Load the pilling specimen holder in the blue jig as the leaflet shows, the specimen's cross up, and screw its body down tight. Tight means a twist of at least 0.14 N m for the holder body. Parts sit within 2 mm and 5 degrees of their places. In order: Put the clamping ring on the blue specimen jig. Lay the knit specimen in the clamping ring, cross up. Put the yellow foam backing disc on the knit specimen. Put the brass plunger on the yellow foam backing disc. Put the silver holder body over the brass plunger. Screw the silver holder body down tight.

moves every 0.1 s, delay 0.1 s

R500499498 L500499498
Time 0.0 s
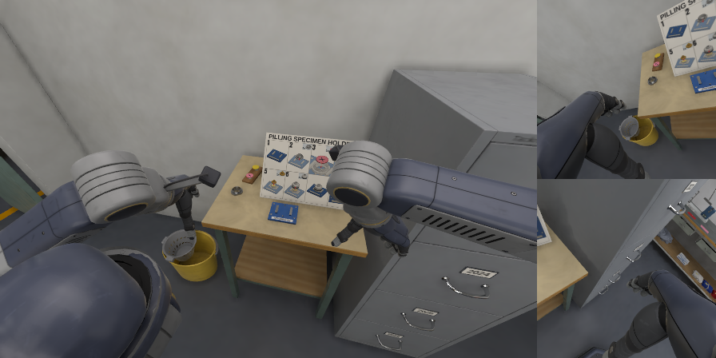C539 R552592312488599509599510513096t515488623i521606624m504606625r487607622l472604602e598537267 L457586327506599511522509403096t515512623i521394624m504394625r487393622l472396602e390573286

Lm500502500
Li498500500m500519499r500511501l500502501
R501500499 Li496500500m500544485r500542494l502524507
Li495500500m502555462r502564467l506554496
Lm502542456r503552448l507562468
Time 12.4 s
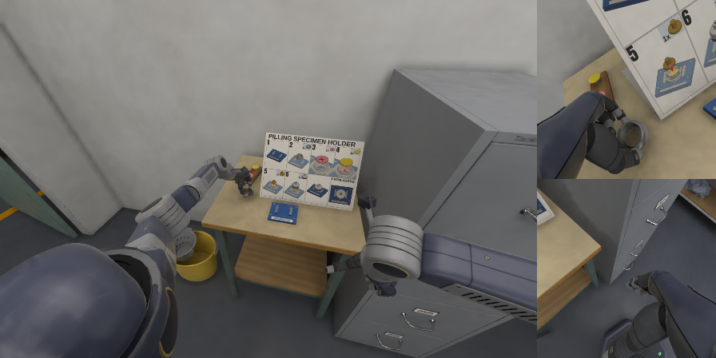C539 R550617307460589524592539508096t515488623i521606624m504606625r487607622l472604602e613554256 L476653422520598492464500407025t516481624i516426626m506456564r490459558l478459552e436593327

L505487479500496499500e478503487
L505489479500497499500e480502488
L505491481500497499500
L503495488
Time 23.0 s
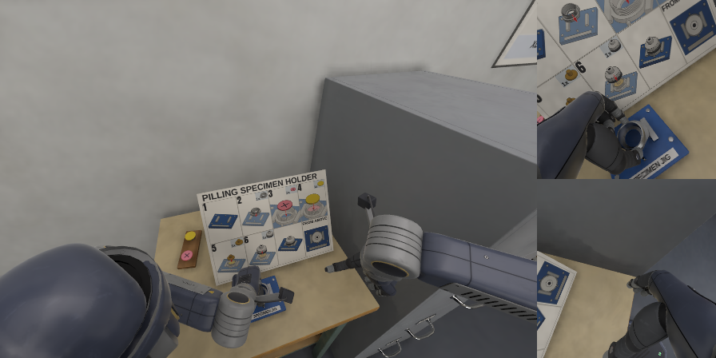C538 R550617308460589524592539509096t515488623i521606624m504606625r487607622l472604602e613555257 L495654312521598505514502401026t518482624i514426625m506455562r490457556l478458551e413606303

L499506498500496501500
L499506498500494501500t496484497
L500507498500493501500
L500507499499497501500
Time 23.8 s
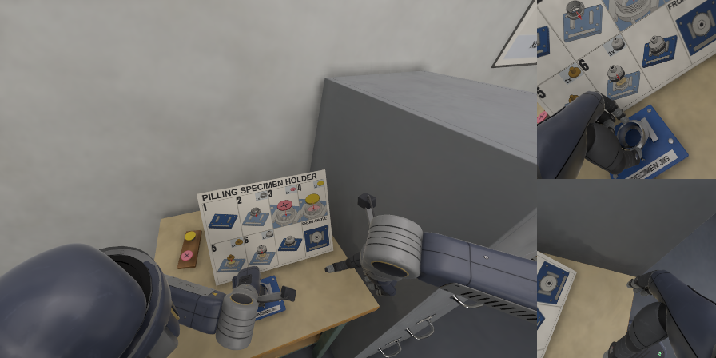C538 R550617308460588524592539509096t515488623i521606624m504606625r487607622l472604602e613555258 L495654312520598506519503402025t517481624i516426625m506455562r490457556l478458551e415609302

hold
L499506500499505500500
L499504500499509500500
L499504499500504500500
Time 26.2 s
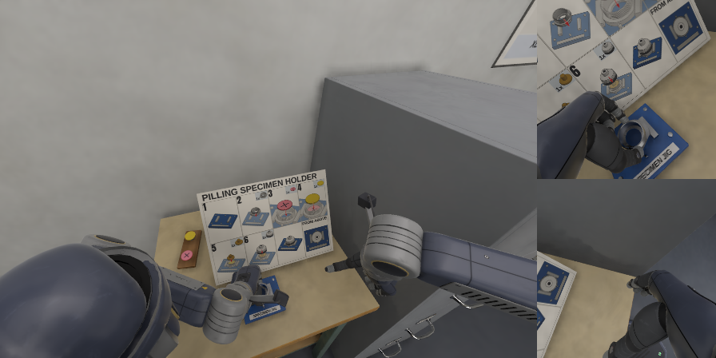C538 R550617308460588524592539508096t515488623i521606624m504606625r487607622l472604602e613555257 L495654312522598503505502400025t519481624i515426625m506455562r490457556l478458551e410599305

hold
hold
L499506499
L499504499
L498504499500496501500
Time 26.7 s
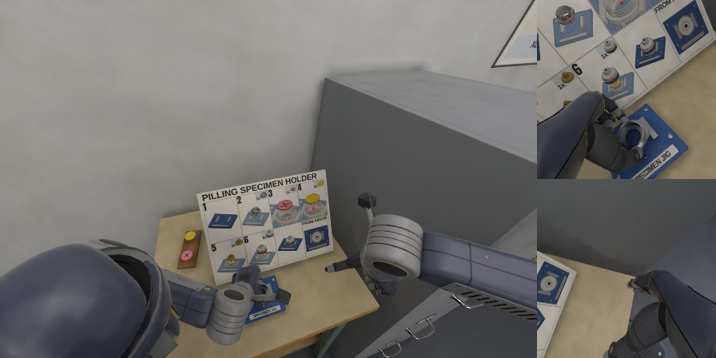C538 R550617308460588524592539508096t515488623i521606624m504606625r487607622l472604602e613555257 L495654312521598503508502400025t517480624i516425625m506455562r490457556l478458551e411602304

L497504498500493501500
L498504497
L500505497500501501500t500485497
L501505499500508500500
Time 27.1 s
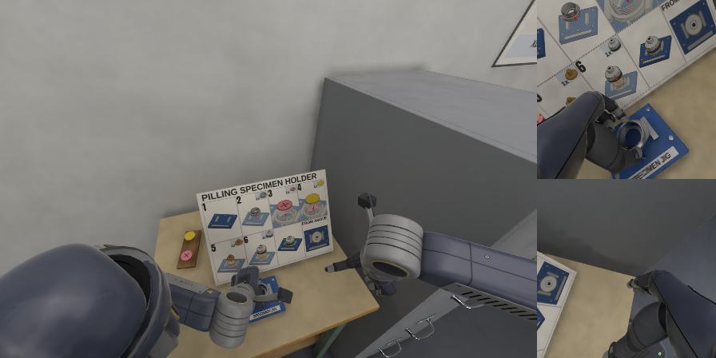C539 R550617308460588524592539508096t515488623i521606624m504606625r487607622l472604602e613554257 L495654311521598505513502401025t516480624i516425625m506455562r490457556l478458551e412605303

L501505500499512500500
L500505501499510501500
L499505501
L498506500500498500500
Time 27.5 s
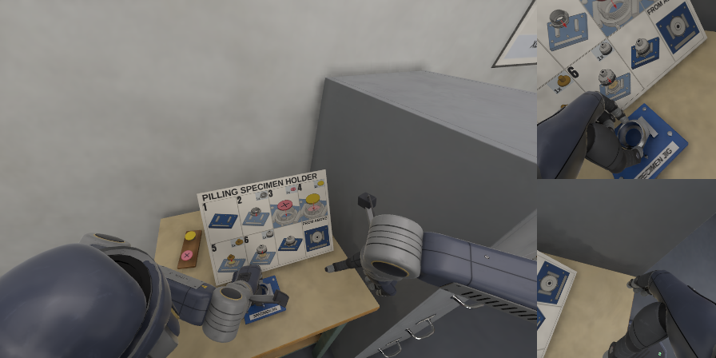C538 R551617308460589524592539509096t515488623i521606624m504606625r487607622l472604602e613554257 L495654312521598502500502400025t518480624i515426625m506455562r490457556l478458551e410599306

L497506498500493500500
L498506496499490501500
L500506496499489501500
L501506498
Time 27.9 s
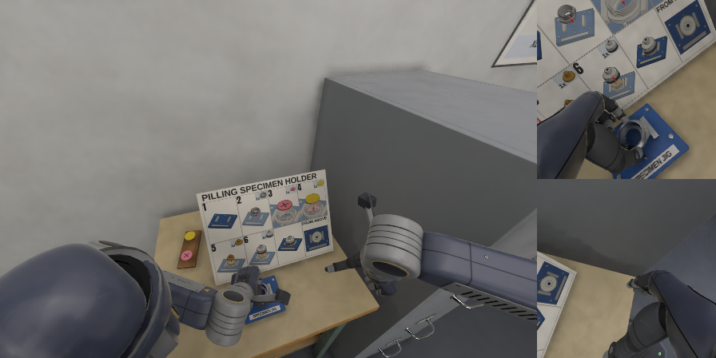C538 R550617308460588524592539508096t515488623i521606624m504606625r487607622l472604602e613554257 L495654311521598504511502401025t517480624i516425625m506455562r490457556l478458551e411602304

L502507500499501501500
L500507501499508501500
L498507501500512501500
L498507500500510500500
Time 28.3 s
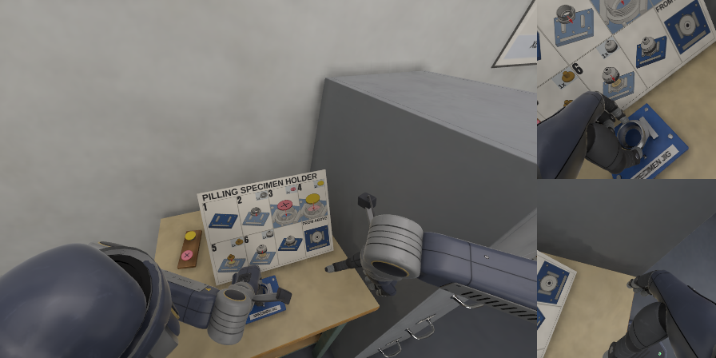C538 R551617308460588524592539509096t515488623i521606624m504606625r487607622l472604602e613555258 L495654312521598503507502400025t518481624i515426625m506455562r490457556l478458551e412603304

L498507499499505500500t496484497
L499507497499498501500t497484497
L501508496499493501500
L502508497499490501500
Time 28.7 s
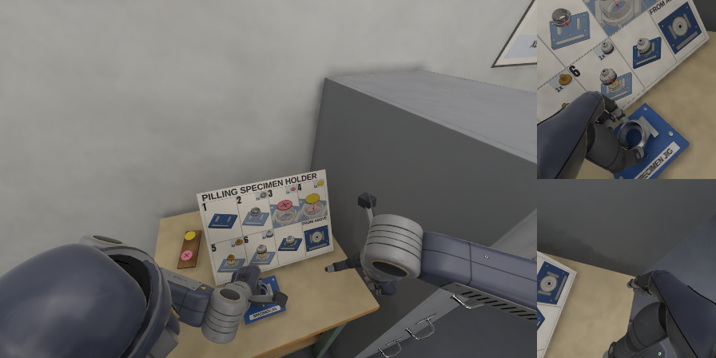C538 R550617308460588524592539508096t515488623i521606624m504606625r487607622l472604602e613555257 L495654312522598503504502400025t518480624i515426625m506455562r490457556l478458551e409599305

L502508498499490501500
L500509499499498501500
L499509500499506501500
L498509499499506501500
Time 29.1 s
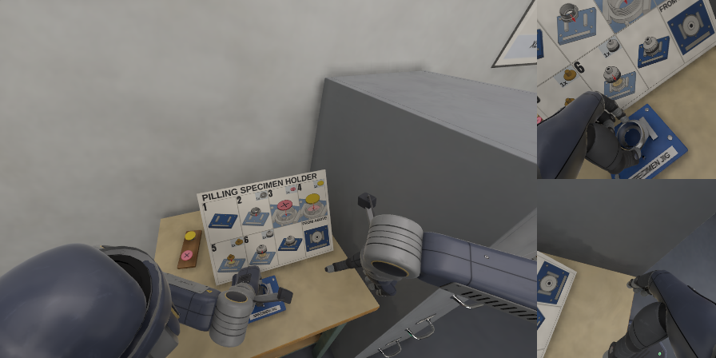C538 R550617308460588524592539509096t515488623i521606624m504606625r487607622l472604602e613555258 L495654312522598504511502401025t515480624i516425625m506455562r490457556l478458551e412605303

L499509499
hold
hold
L500495499500501501500e501497505
L500482500500504501500
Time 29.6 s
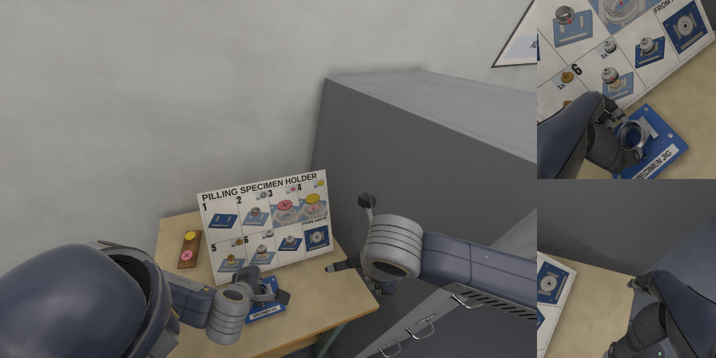C538 R551617308460588524592539508096t515488623i521606624m504606625r487607622l472604602e613555258 L495654312522598503507502400025t517480624i515425625m506455562r490457556l478458551e410602304

L503474503502508500500
L505474504504511500500
L507478505506513499500
L507483506506513499500
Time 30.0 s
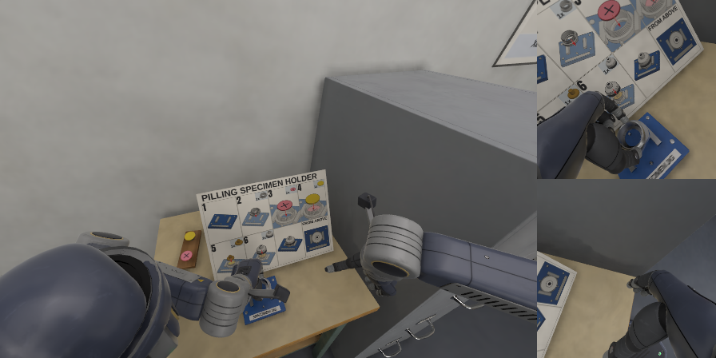C539 R550617307460589524592539508096t515488623i521606624m504606625r487607622l472604602e613554257 L496645312521598504496504400025t516480624i516425625m506455562r490457556l478458551e409597306

L506488507506511499500
L505492505505509499500
L503496502503505500500
hold
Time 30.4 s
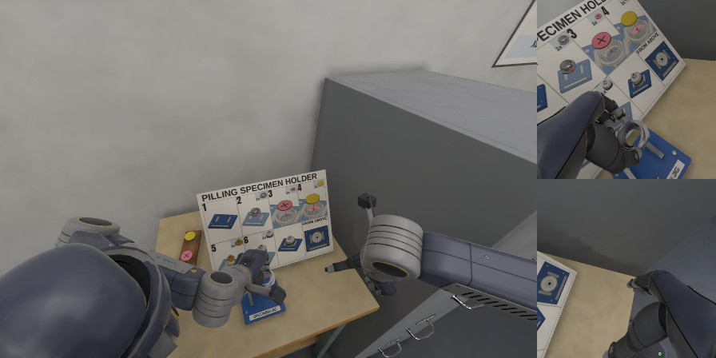C539 R550617307460589524592539508096t515488623i521606624m504606625r487607622l472604602e613554257 L499640316523597508479513403025t516480624i516425625m506455562r490457556l478458551e406588309

Lt502484497
hold
hold
hold
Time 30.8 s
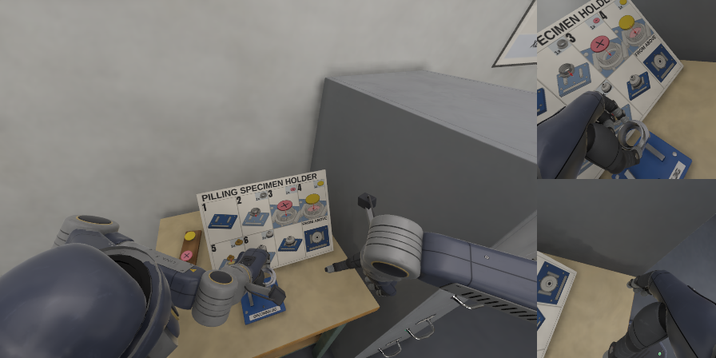C539 R550617307460589524592539508096t515488623i521606624m504606625r487607622l472604602e613554257 L499639316523597509478514403025t516480624i516425625m506455562r490457556l478458551e407588309

hold
L499500499
hold
L500500499
hold
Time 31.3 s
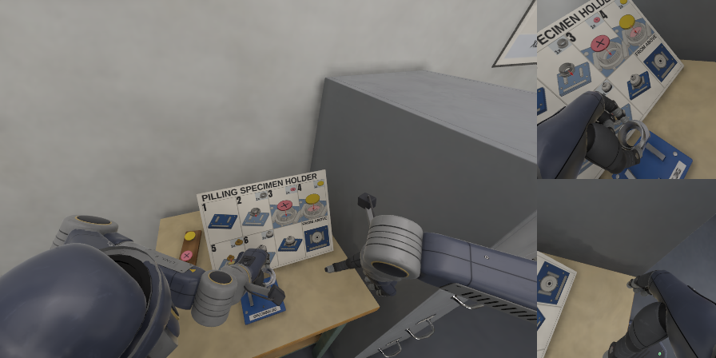C539 R550617307460589524592539508096t515488623i521606624m504606625r487607622l472604602e613554257 L499640316523597509478514403025t517480624i516425625m506455562r490457556l478458551e406588309

hold
L502497501503504499500
L504495503505509499500
L504494505507512498500e492475501
L505494506508515498500
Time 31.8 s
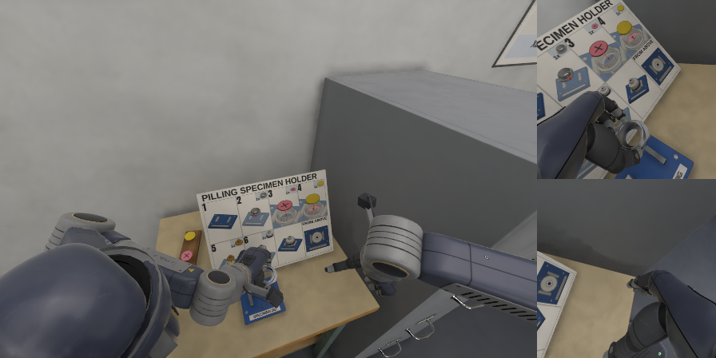C539 R550617307460589524592539508096t515488623i521606624m504606625r487607622l472604602e613554257 L500639317524596511472517405025t517480624i515426625m506455562r490457556l478458551e405585309

L504495505507516497500
L503497503507517497500
L502498502506517497500
L502498502505517497500
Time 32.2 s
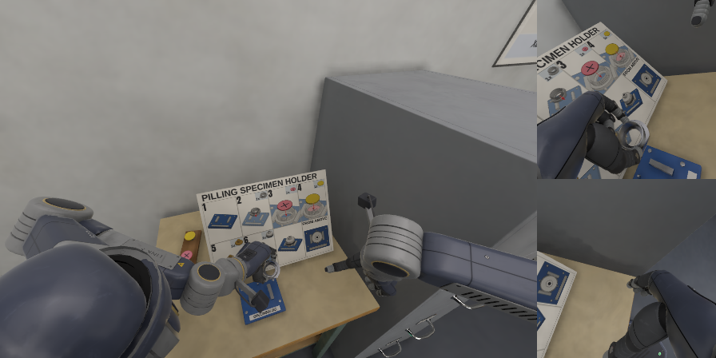C539 R550617307460589524592539508096t515488623i521606624m504606625r487607622l472604602e613554257 L502637320531594515452529417025t517480624i515426625m506455562r490457556l478458551e400572306

L501499501505518497500
L500500500504518497500
L500500499502517498500
L499500499502517498500
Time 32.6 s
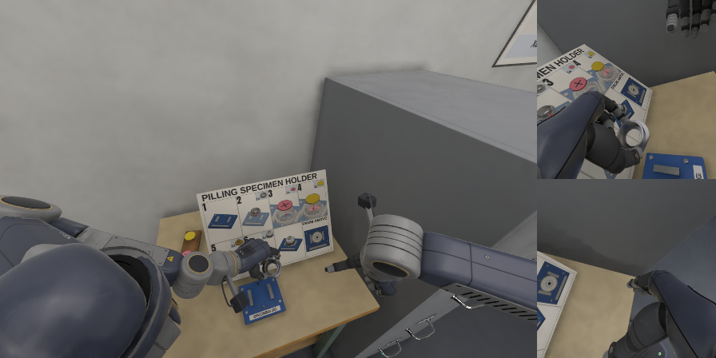C539 R550617307460589524592539508096t515488623i521606624m504606625r487607622l472604602e613554257 L503637320538592512433536435025t517480624i515426625m506455562r490457556l478458551e395566299

L498501498501518499500
L498501497500519500500
L498501496500519501500
L497502496499518502500
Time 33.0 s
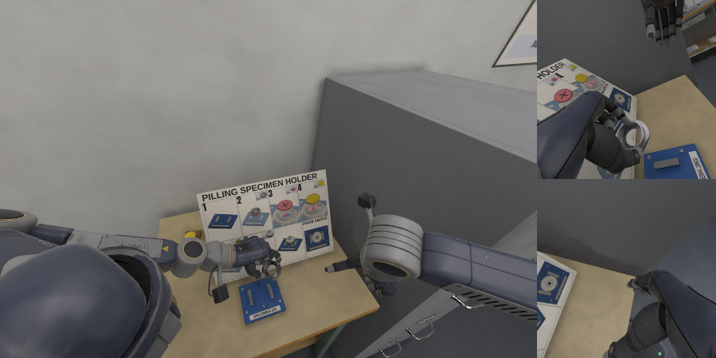C539 R550617307460589524592539508096t515488623i521606624m504606625r487607622l472604602e613554257 L502637320541591503419538456025t517480624i515426625m506455562r490457556l478458551e392566293

L497503495499518503500e503503506
L498503494499518504500e504500511
L498503493498517506500e510494520
L498503493498517507500e512489524
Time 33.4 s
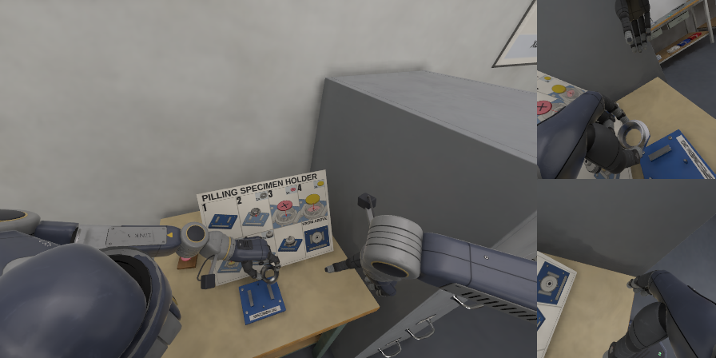C539 R550618307460589524592539508096t515488623i521606624m504606625r487607622l472604602e613555257 L500639318536593491408533479025t517480624i515426625m506455562r490457556l478458551e393567295

L498504493499516508500
L498505493500516509500
L498507493500515510500
L498509493500515511500
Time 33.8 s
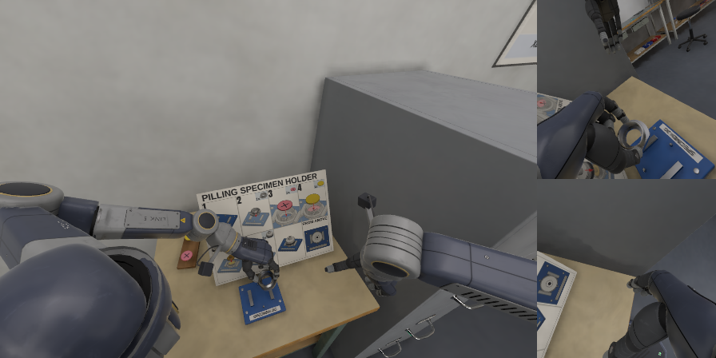C539 R550617307460589524592539508096t515488623i521606624m504606625r487607622l472604602e613554257 L499641315521596482402522502025t517480624i515426625m506455562r490457556l478458551e399561306

L499512494501515511500
L500515494501514510500
L500517495501513507500
L501515497501511504500
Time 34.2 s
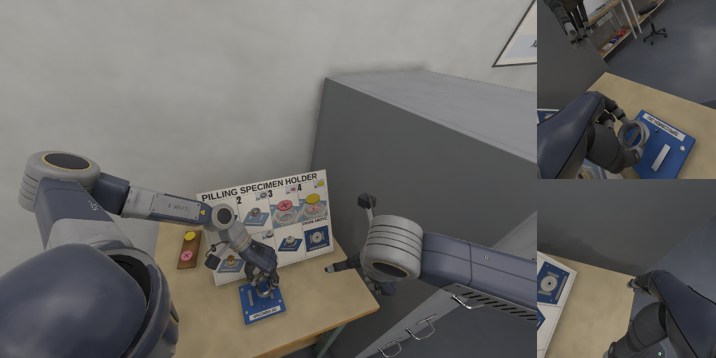C539 R550617307460589524592539508096t515488623i521606624m504606625r487607622l472604602e613554257 L497647312501598481403506524025t517480624i515426625m506455562r490457556l478458551e410555318

L500509498
hold
hold
hold
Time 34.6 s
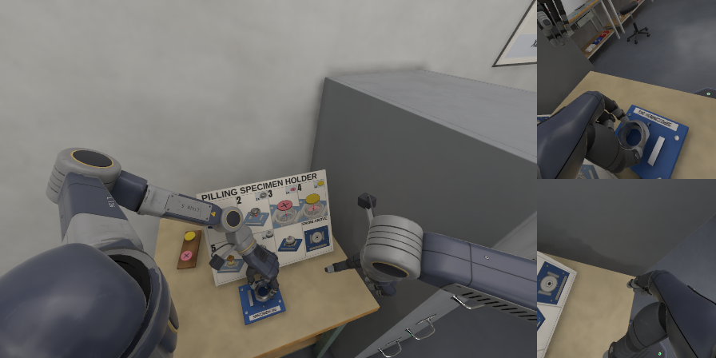C539 R550617307460589524592539508096t515488623i521606624m504606625r487607622l472604602e613554257 L497652312496598482406502534025t517480624i515426625m506455562r490457556l478458551e414557322

hold
hold
L501499499
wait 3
L498501497501501500500
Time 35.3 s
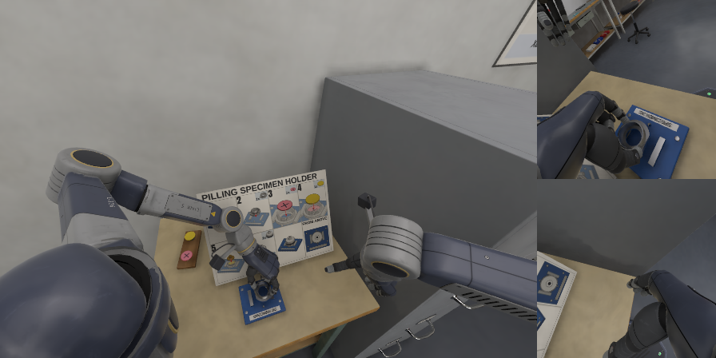C539 R550617307460589524592539508096t515488623i521606624m504606625r487607622l472604602e613554257 L497651312496598482406502534025t517480624i515426625m506455562r490457556l478458551e414557322

L496503496
L496504496500501500500
L497504497
L498503498500498500500
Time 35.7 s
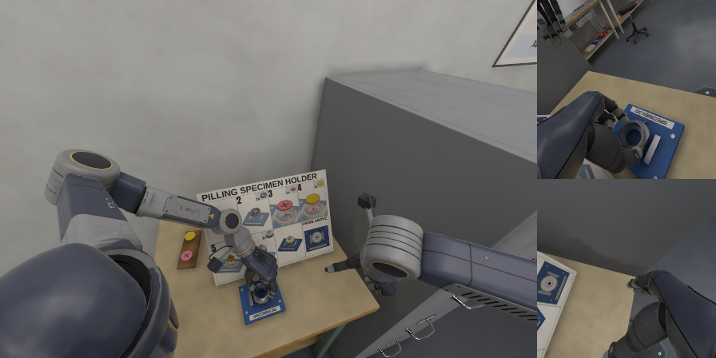C539 R550617307460589524592539508096t515488623i521606624m504606625r487607622l472604602e613554257 L496653311496598482406502535025t517480624i515426625m506455562r490457556l478458551e414558321

L499502499501497500500
L500501498
L501501498500501501500
L501501499500503501500
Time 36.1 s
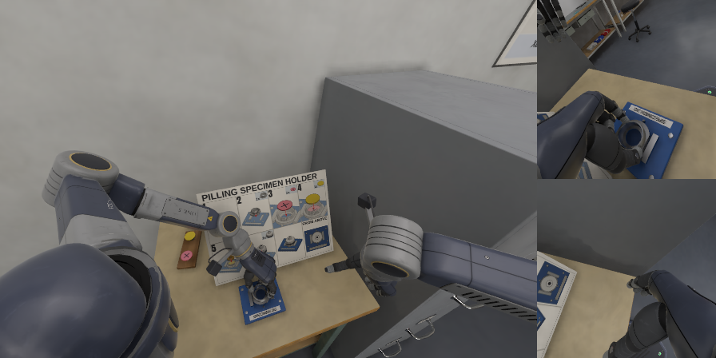C539 R550617307460589524592539508096t515488623i521606624m504606625r487607622l472604602e613554257 L495654311496598483405502533025t517480624i515426625m506455562r490457556l478458551e413558321

L501501500500504500500
L501501500500504500500
L500501500
L499501499500499500500
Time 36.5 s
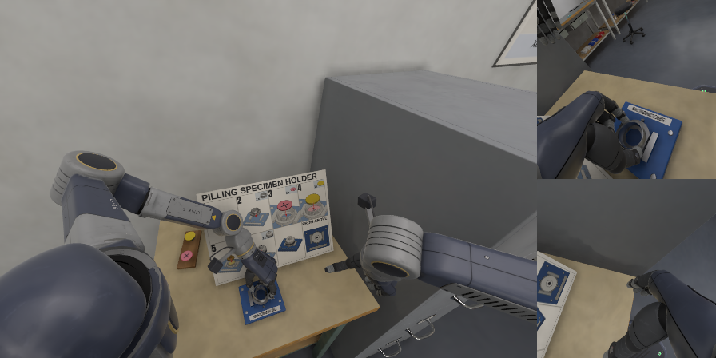C539 R550617307460589524592539508096t515488623i521606624m504606625r487607622l472604602e613554257 L495655311494598482407502538025t517481624i516426625m506455562r490457556l478458551e415559322

L499500498500497500500
L500500498
L500501499
hold
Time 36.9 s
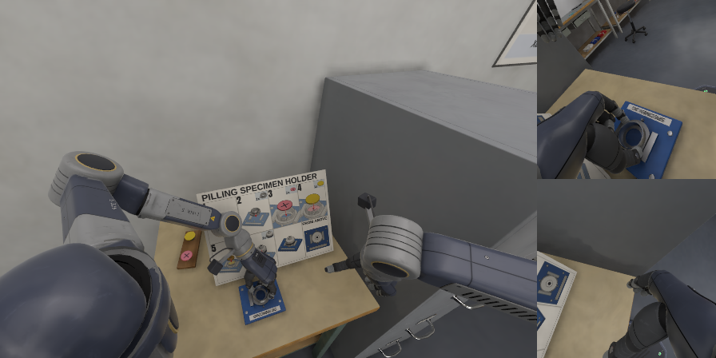C539 R550617307460589524592539508096t515488623i521606624m504606625r487607622l472604602e613554257 L495655311495598482406502535025t517480624i515426625m506455562r490457556l478458551e414559322

hold
Lt500488498i501513498
Lt500496500i500504500
L500500499t500501500i500499500
Lt500502500i500498500
Lt500504500i500496500
Lt500505500i500495500
Lt499507500i500493500m500501505r500501502l501502502
Lt498507500i499492500m500501506r500502506l500501503
